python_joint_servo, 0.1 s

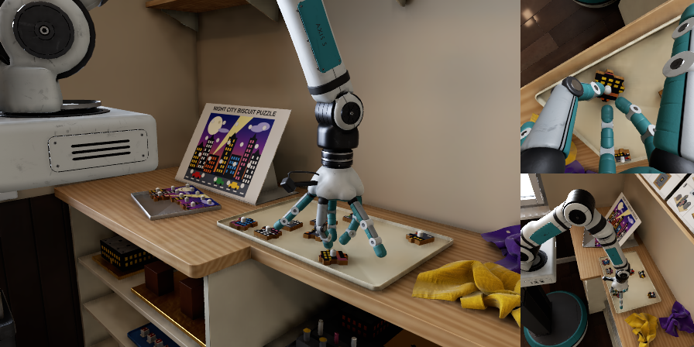R joints 15 43 112 0 25 -27, 520 -120 51, 0 0 -100, 97 23 0, 24, tips 0 -20 146, 111 -36 131, 12 16 147, -12 16 147, -113 -36 129. Torso joints 776. Base. Camera -81 -649 371, 60 77 -23, 79 -62 0
arm.servo_j([0.255, 0.753, 1.957, -0.006, 0.431, -0.479])
arm.gripper.move(0.024)
arm.move_thumb(0.000, -0.020, 0.146)
arm.move_index(0.111, -0.036, 0.131)
arm.move_middle(0.012, 0.016, 0.147)
arm.move_ring(-0.012, 0.016, 0.147)
arm.move_little(-0.113, -0.036, 0.129)
torso.move(0.776)
base.move(0.000, 0.000, 0.000)

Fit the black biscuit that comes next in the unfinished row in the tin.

arm.servo_j([0.255, 0.779, 1.948, -0.006, 0.412, -0.479])
arm.gripper.move(0.022)
arm.move_thumb(0.000, -0.018, 0.145)
arm.move_index(0.113, -0.037, 0.129)
arm.move_middle(0.011, 0.014, 0.146)
arm.move_ring(-0.011, 0.015, 0.146)
arm.move_little(-0.112, -0.036, 0.130)
